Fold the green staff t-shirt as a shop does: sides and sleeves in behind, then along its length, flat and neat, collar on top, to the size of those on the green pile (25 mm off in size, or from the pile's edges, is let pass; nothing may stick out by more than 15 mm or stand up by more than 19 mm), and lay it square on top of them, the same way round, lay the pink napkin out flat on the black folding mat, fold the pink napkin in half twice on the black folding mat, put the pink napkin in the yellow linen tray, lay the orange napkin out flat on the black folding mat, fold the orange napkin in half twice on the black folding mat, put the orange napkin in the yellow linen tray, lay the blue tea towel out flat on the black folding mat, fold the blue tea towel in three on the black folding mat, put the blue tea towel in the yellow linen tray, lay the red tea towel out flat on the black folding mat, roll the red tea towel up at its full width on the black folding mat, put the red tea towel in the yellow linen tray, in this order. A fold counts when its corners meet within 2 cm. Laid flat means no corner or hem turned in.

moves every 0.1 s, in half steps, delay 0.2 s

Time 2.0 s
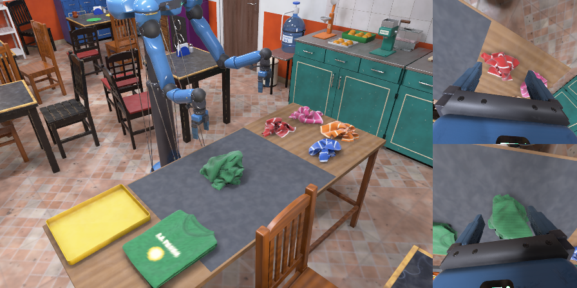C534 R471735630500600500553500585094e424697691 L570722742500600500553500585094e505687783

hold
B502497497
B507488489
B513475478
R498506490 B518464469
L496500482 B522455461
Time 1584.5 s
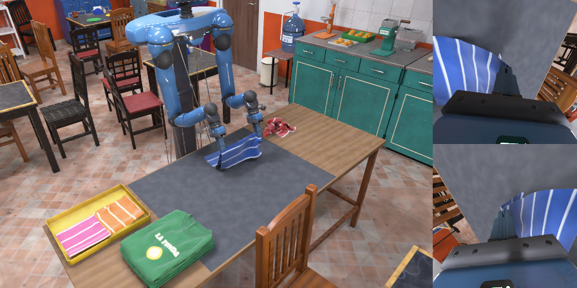C534 R501750610524591468445541573003e431735675 L553751647523592468553461425003e513733731

R525522468502500500500 L524524470
R520520476 L522520472502500502500
R512512486 L512512484
hold
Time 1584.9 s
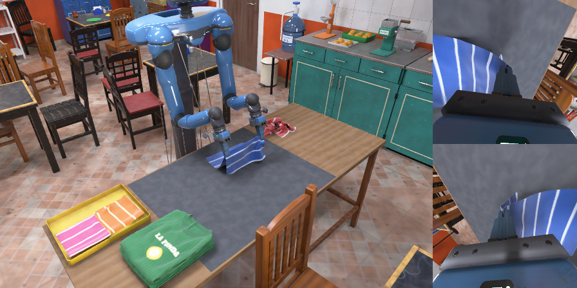C534 R506754603524592469445539574003e437734669 L558754642524592469555461426003e514732728

L498498502
hold
hold
hold
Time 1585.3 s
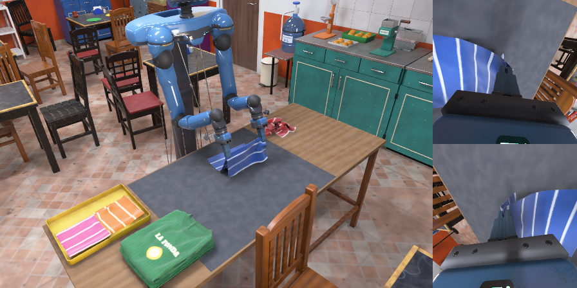C534 R507755602524592469445539574003e438734668 L558755640523592469555461426003e515731726

hold
hold
hold
hold
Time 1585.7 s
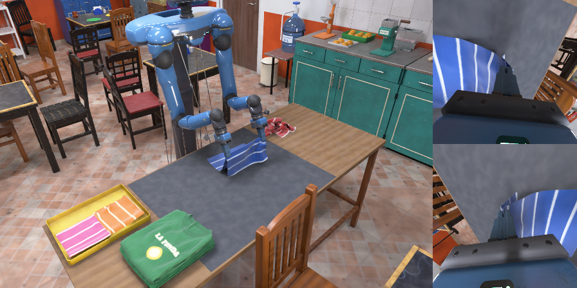C534 R507755602524592469445539574003e438734668 L558755640523592469555461426003e515731726

hold
hold
hold
hold
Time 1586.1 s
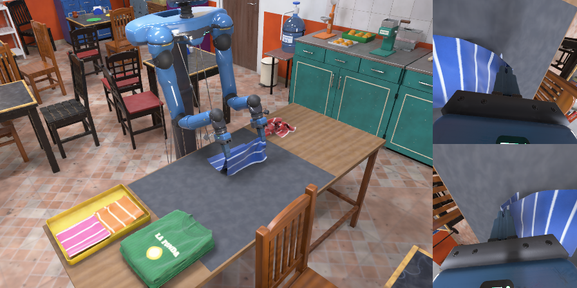C534 R507755602524592469445539574003e438734668 L558755640523592469555461426003e515731726

hold
hold
hold
hold
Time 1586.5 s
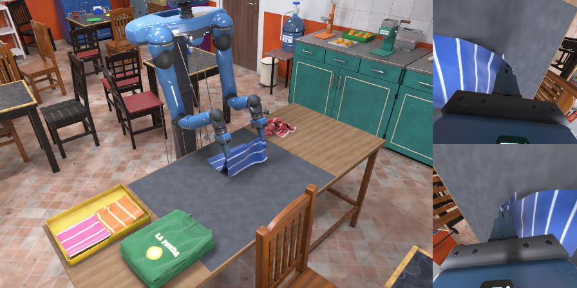C534 R507755602524592469445539574003e438734668 L558755640523592469555461426003e515731726

hold
hold
hold
hold
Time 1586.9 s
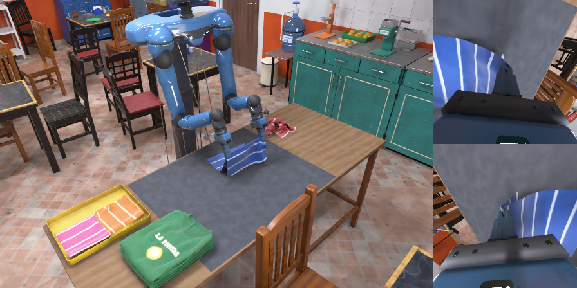C534 R507755602524592469445539574003e438734668 L558755640523592469555461426003e515731726

hold
hold
hold
hold
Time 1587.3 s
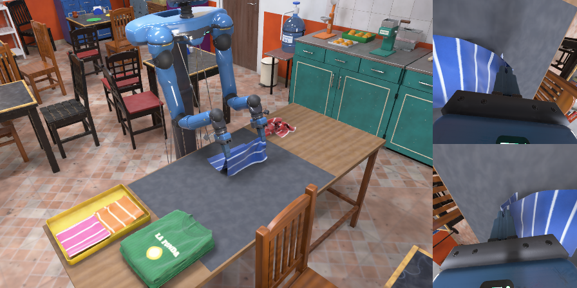C534 R507755602524592469445539574003e438734668 L558755640523592469555461426003e515731726

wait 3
R500510502 L498510502
R498524504 L498522502
R496532506 L496530504
R494532508 L494532506
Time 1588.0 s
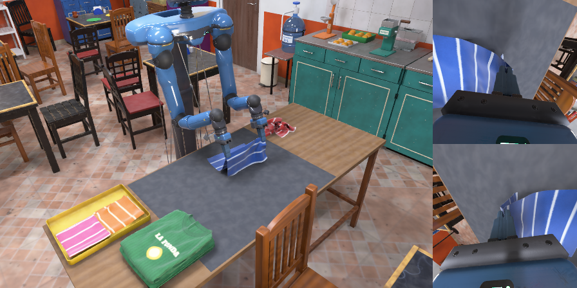C534 R507756602524592469445539574003e438734669 L558756640523592469555461426003e515732727

R492524512498500500500 L492524512496500498500
R488514520496500498500 L488512518494500496500
R482508530496500496500 L484506526494500496500
R475506536496500496500 L481506532496500496500
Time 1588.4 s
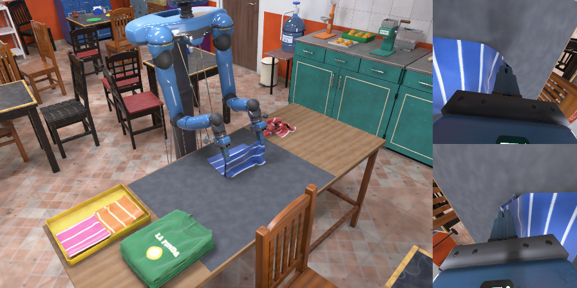C534 R506762604524592469445539573003e434735672 L557762642524592468555460426003e513733731

R475506538494500496500 L481508534496500496500
R477508536494500496500 L481508534496500496500
R479510532496500496500 L482510530494500496500
R484510530496500496500 L484510526
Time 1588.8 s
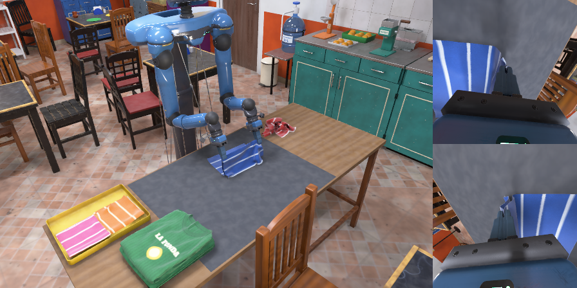C534 R501764611526590465446544572003e426736679 L553764648527590465553456428003e509735740

R484510528496500498500 L486510526496500498500
R482510526496500498500 L484512526496500496500
R484510526496500496500 L484512526494500496500
R484512528496500496500 L484512526494500496500
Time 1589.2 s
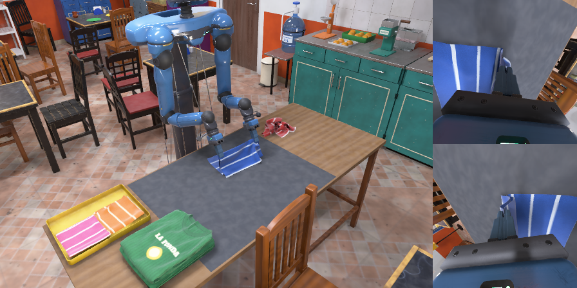C534 R497766618529588462447548570003e418736685 L550766655529588462552452429003e505736749

R482514528494500496500 L484512526
R482514528494500496500 L484514526496500498500
R480518528 L482518528494500496500
R478522530496500498500 L480520530
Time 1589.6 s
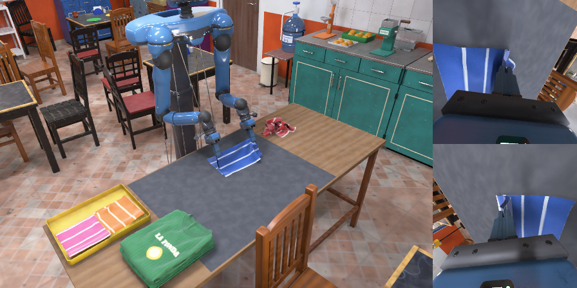C534 R494769624531586459449552569003e409735690 L546769660531586459551448431003e502736758

R477524532496500496500 L482522530496500498500
R477524532496500496500 L482522528496500498500
R482520526 L484518522496500498500
R490514516496500498500 L488514516496500496500
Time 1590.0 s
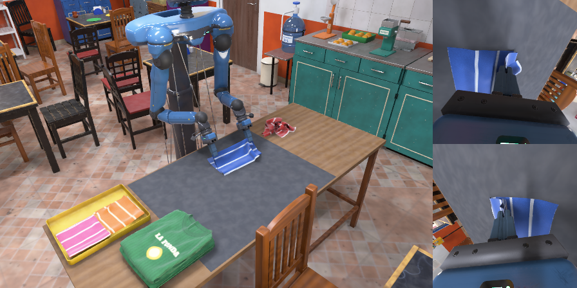C534 R489774631533584456450555567003e399732694 L542773667533584456550445433003e499734768

R496506508 L494508508498500498500
R498502502
hold
hold
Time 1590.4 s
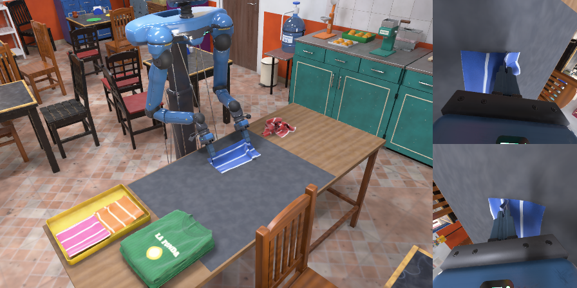C534 R486777635534582454451557566003e394730695 L539777670534582454549442434003e498733774

hold
R498502504 L498504506
R496508510500502498500 L494508510498502498500
R494514516498504498500 L492512516498504498500
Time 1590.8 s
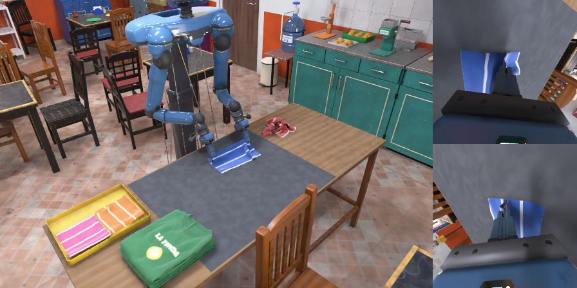C534 R486777635534582454451557566003e394730695 L539777670534582454549443434003e498733774

R490516522 L490516522
R488516522498502500500 L490518524498502500500
R490516520 L490518522498504500500
R494516516500502498500 L490516518
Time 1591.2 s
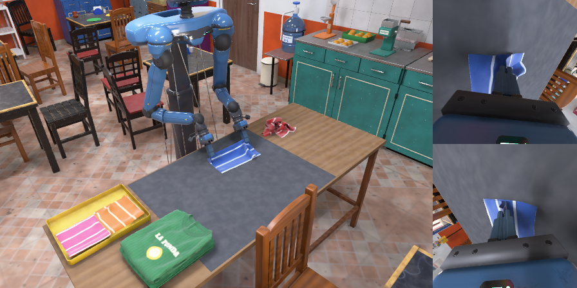C534 R484780639534581453453558566003e390729694 L538780674534581453547442434003e497732778

R492518514 L490516516
R492516514 L492514514
R494512514 L494514512
R496510510 L494512510
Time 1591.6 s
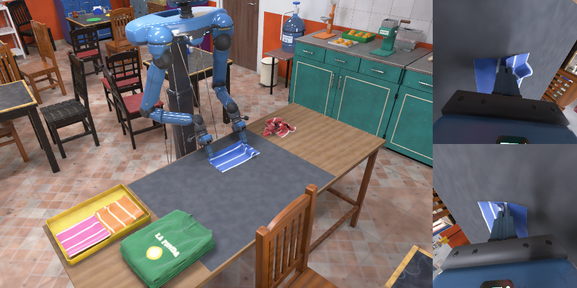C534 R483784642534581452454559567003e387728692 L535784678533581451546441433003e496730783

R496508508 L496508506
R498504504 L498504504
hold
hold
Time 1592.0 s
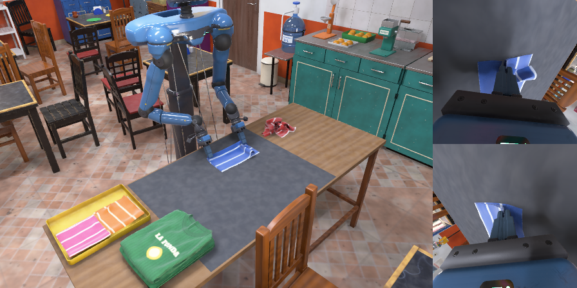C534 R482786644534581452454559567003e385728691 L534786680533581451546441433003e495729785

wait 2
R502490498 L500490498500498500500
R504480496500498502500 L502482496
R506470492502496502500 L504472496502498500500
R506460490 L506464494502496500500
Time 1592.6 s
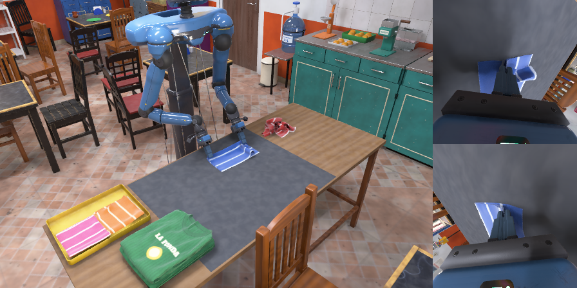C534 R482785644534581452454559567003e385728691 L534785680533581452546441434003e496729786

R508456488500498500500 L506462492
R510458488500498502500 L506462492502498502500
R510462488502498502500 L506466492502498502500
R510466486 L506472490
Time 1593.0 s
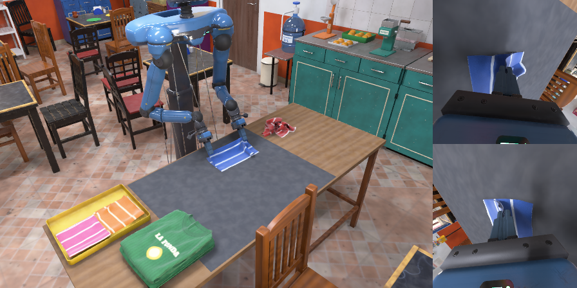C534 R483777642534582454452558566003e387728693 L535778679534581453548442434003e496730784

R510470484502500502500 L508474490502500502500
R510470484502500502500 L508472490504500502500
R510470486504500502500 L508472488504500502500
R510472484 L508474488
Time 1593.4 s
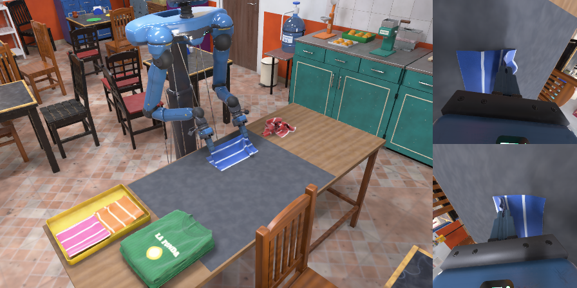C534 R486770639533583455450556566003e392730694 L537771677533583455549444433003e496731780

R510472484502500502500 L508474488502500502500
R510470486502500502500 L508472490
R510468486504500502500 L510468490504500502500
R508466486504500502500 L508464490504500502500
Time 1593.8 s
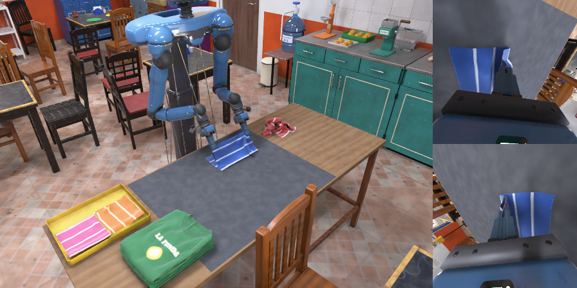C534 R488763636532584457449554568003e398732693 L539765674532584457550446432003e497733774

R508468486502500504500 L506468490504500502500
R506476490502500504500 L504476492504500502500
R504486496 L502486496
hold
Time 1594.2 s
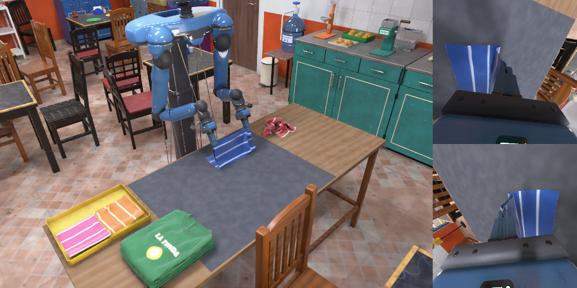C534 R490756633531586459448551569003e405734691 L540758672531586459551449431003e499735768

hold
hold
L500500500
L500500500500500502500
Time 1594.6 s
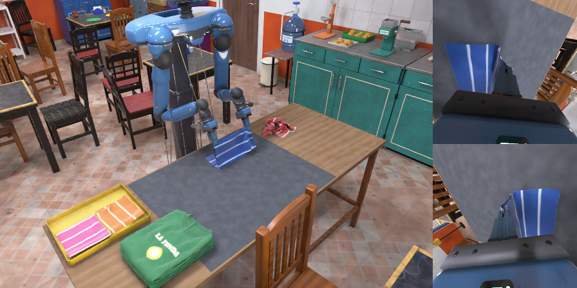C534 R490754632530587460448550569003e407734690 L541757671530586460551450430003e499735766

hold
hold
hold
hold
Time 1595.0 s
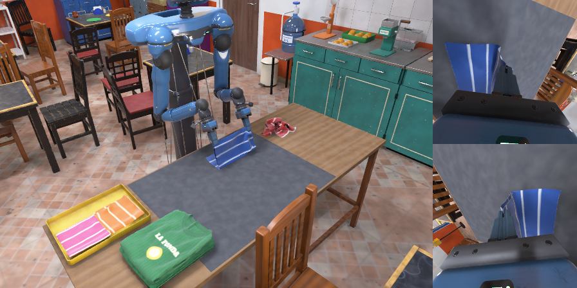C534 R490754632530587460448550569003e407734690 L541757671530587460551450430003e499735766

R496502504 L498504504500498500500
R494508510 L494510510
R490514518 L488516520
R484520524500498500500 L484518526
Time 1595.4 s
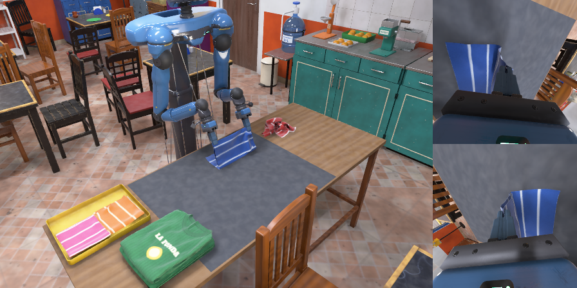C534 R490755633530587460448550569003e407734690 L540757672530587460552450431003e499735766

R482520526 L484520526500498500500
R482520524 L486522522
R484522522 L486522520
R484524520502498500500 L486522518
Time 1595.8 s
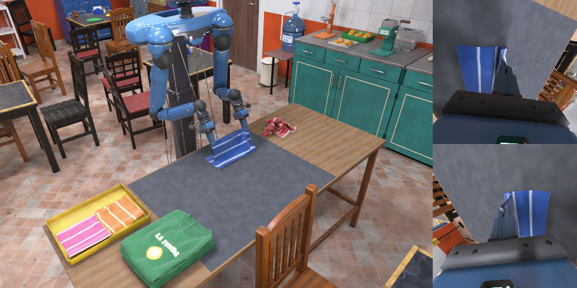C534 R487759638530587460447550569003e400733692 L537762677530587460553450431003e497733773

R484524520 L486522518
R486522520 L486520518
R486524518 L488520516
R486524516 L488520514
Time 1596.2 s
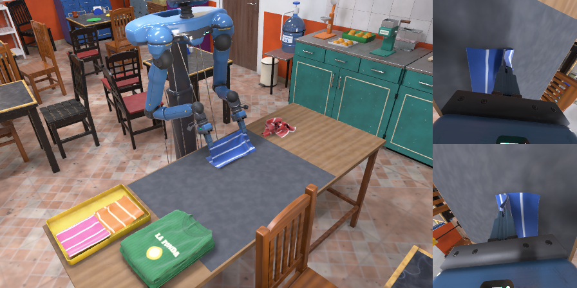C534 R483765642530587461447549569003e393730694 L534767681530587460553450431003e497731780

R488526512 L490522512
R490526510 L492524510
R492526510 L492524510
R492528510 L492522510
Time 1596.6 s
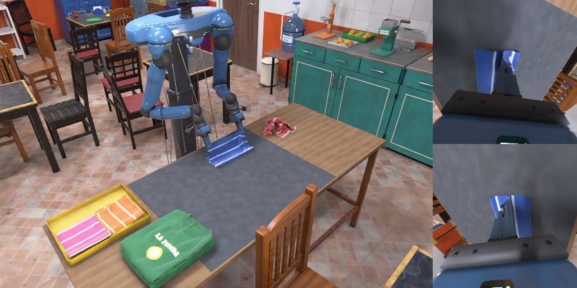C534 R480770645530587461447549569003e387728694 L532772684530587460553450431003e497730785

R492522508 L494518508
R496512506 L496512504
R498506504
L500502500
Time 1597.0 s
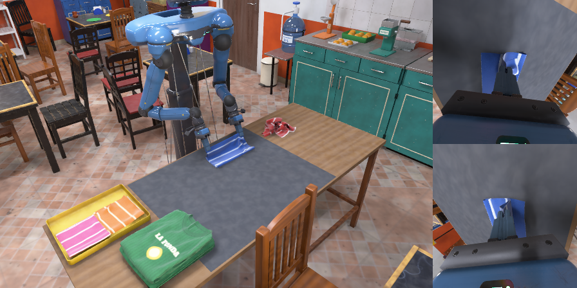C534 R479775647530587461447549569003e384727694 L530776686530587460553450431003e497729788

hold
hold
R504492496 L502492498
R508484492 L506486494
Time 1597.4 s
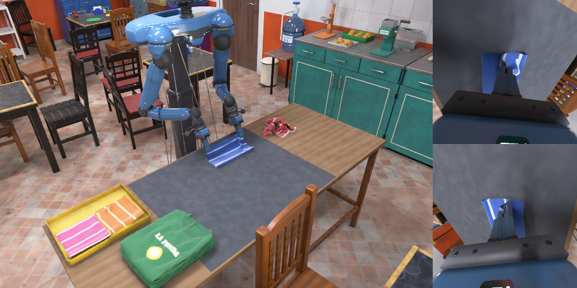C534 R478776648530587461447549569003e384727693 L530777686530587460553450431003e497729788

R510476486 L510480490
R514472480 L510474486
R518466478 L512468482
R520462478 L516464480
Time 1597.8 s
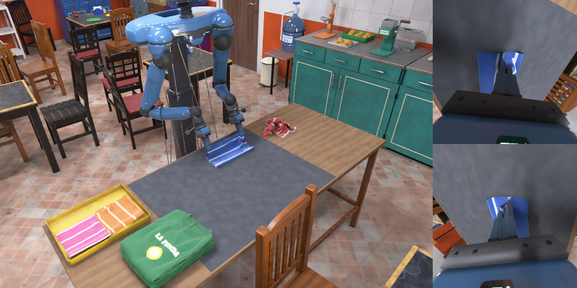C534 R480772645531587461447549569003e386728694 L531773684530587460553450431003e496729786

R518466478 L516468480
R518468478 L516472480
R516472478 L516476480
R514474478 L516478482
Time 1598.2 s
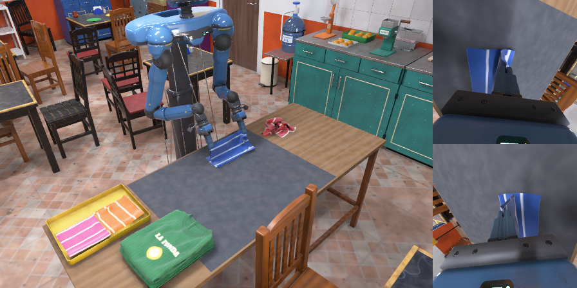C534 R484764641531587461447549569003e393731694 L535766680530587460553450431003e497731780

R514476480502502502500 L516478482502500500500
R516478482 L516480482
R518482480 L516482482502498502500
R518484478502500502500 L516484480502498502500
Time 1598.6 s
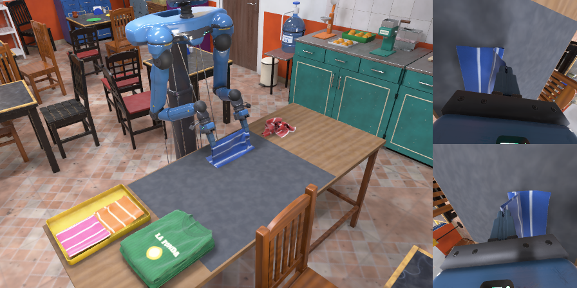C534 R488759636530588462447548570003e401733692 L538761676530587461553451431003e497733773

R518488478 L516490480502500502500
R518494476 L518494478
R522500474502500502500 L522500474502500502500
R526506470 L524508470
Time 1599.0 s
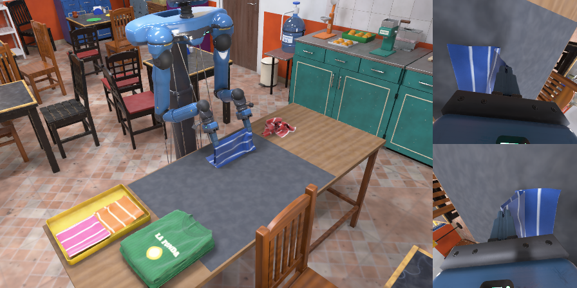C534 R492756631529588463446547570003e409735689 L542758672529588462554453430003e499735765

R524510472 L522512472502500500500
R518510478502500502500 L516512478502500500500
R510504488 L508506488
hold
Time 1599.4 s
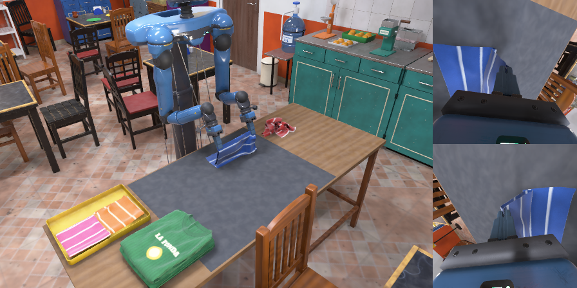C534 R497758625528589464446545571003e417736685 L547760665528589464554454429003e502736757

hold
R498500502 L500498502
hold
hold
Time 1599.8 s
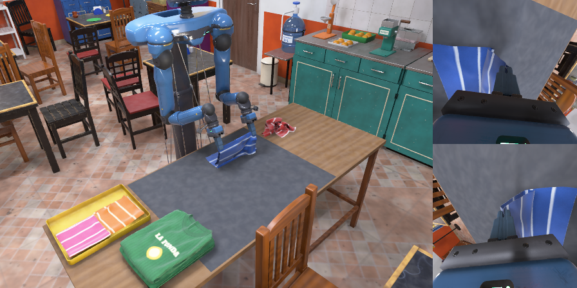C534 R498758624527589464446545571003e419736684 L547761665528589464554454429003e503736755

hold
hold
hold
hold
hold
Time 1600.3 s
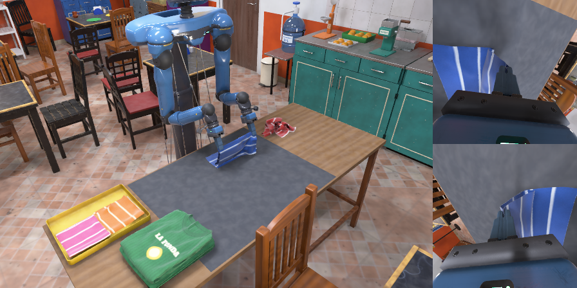C534 R498758624527589464445545571003e419736684 L548761665528589464554454429003e503736756

hold
hold
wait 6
R504496494 L504496494502500502500
R510492488502500500500 L508494488
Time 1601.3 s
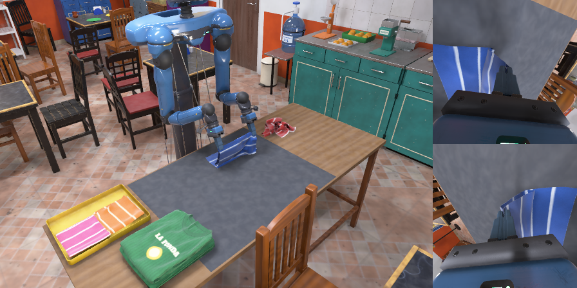C534 R498758624527589464446545571003e419736684 L548761665528589464554454429003e503736756

R516490480504500502500 L514490482502500502500
R520488474 L520488474502500502500
R522488472502500502500 L522488472504500502500
R522490472502500502500 L522488472
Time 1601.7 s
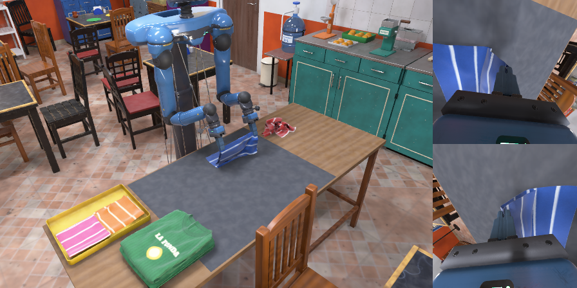C534 R500756621527590466445543572003e423736682 L550759662527590465554456429003e504736751

R522492472502500502500 L522490472502500502500
R522496472502500502500 L520494474502500502500
R522498472502500502500 L520494472502500502500
R522496474502500502500 L520496474502500502500
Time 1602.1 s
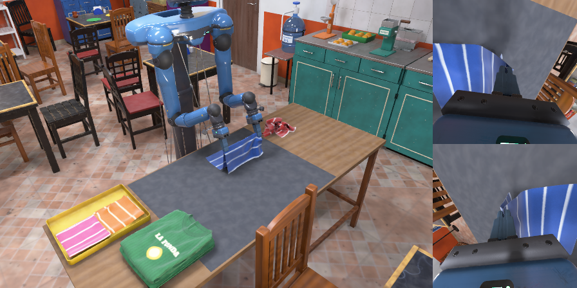C534 R505755615525591467444541572003e430735676 L555757655526591467555458428003e508735742

R518496478502500502500 L516498480502500502500
R512498484 L512498486502500502500
R504500494502500500500
hold
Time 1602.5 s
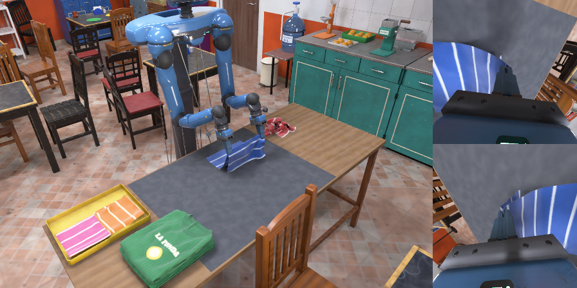C534 R510754609524592469444539573003e437734671 L559757650524592469556460427003e512734735

R498498500
hold
hold
hold
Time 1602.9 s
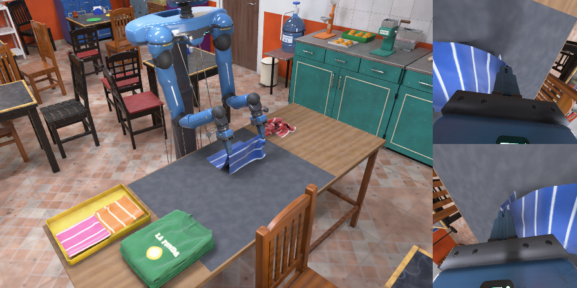C534 R510754609524592470444539573003e438734670 L559756650524592469556461427003e513734734

hold
hold
hold
hold
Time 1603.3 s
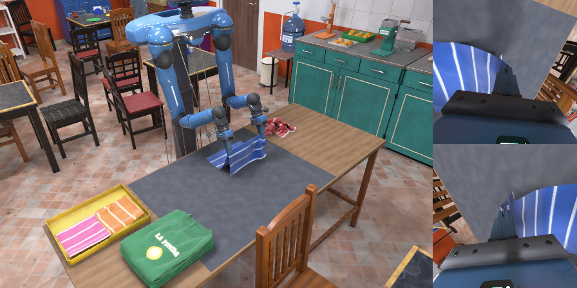C534 R510754609524592470444539573003e438734670 L559756650524592469556461427003e513734734

hold
hold
hold
hold
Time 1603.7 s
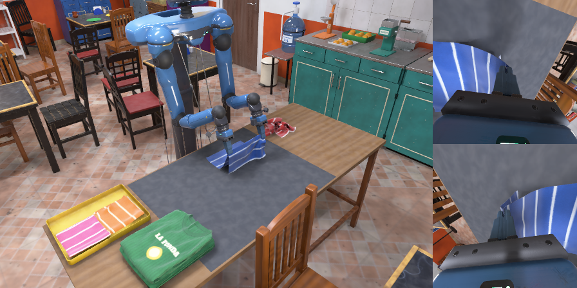C534 R510754609524592470444539573003e438734670 L559756650524592469556461427003e513734734

hold
hold
hold
hold
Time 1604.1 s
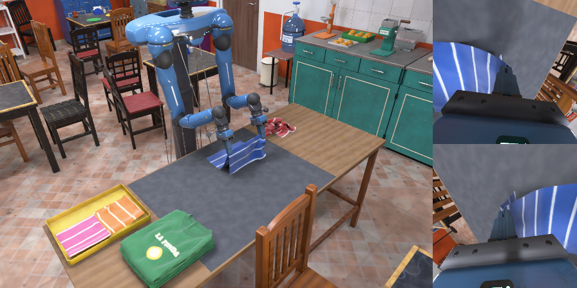C534 R510754609524592470444539573003e438734670 L559756650524592469556461427003e513734734

hold
hold
hold
hold
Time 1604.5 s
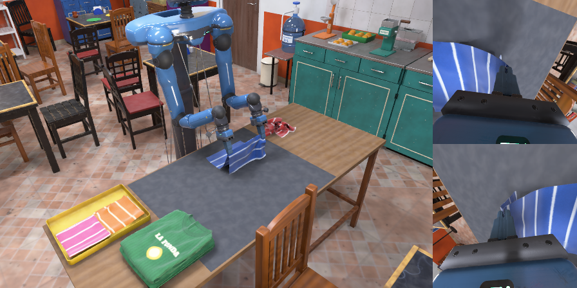C534 R510754609524592470444539573003e438734670 L559756650524592469556461427003e513734734

hold
hold
hold
hold
R496502508498500500500 L496502506
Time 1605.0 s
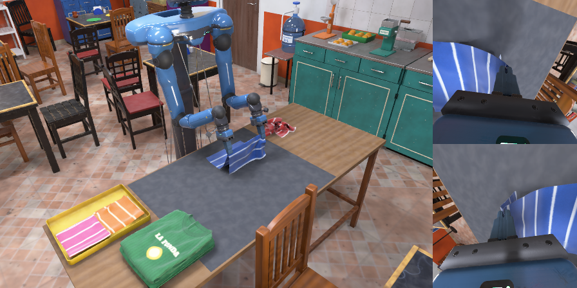C534 R510754609524592470444539573003e438734670 L559756650524592469556461427003e513734734

R488506516 L490508514498500498500
R480510524498500498500 L482512524
R473512532498500498500 L473512532498500498500
R471512534498500498500 L471512532
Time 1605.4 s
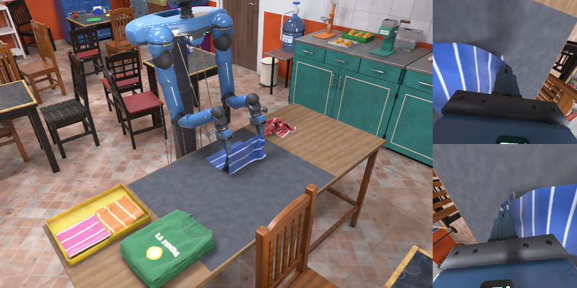C534 R508755611524592469444540573003e436734672 L558758652525591468555460427003e512734736

R471512532498500498500 L471512532498500498500
R476512530496500498500 L474512530496500498500
R478508528496500498500 L478510528496500498500
R478506526496500498500 L480506526496500498500
